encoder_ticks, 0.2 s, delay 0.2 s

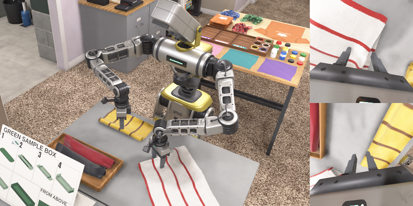R joints 80 35 -90 107 -99 87 -57, 406 -107 916, 0 0 -100, -77 -63 0, 28. L joints 73 36 -95 97 74 -77 42, 431 136 834, 0 0 -100, -38 -92 0, 60. Torso joints 433. Base. Camera 1328 688 1952, -67 -44 -59, -58 81 5
2958,2442,1025,3266,918,3041,1404,28,2879,2454,965,3157,2892,1172,2521,60,433,0,0,2048

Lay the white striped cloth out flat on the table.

2959,2442,1025,3266,918,3042,1404,28,2876,2443,963,3159,2886,1167,2535,69,433,0,0,2048
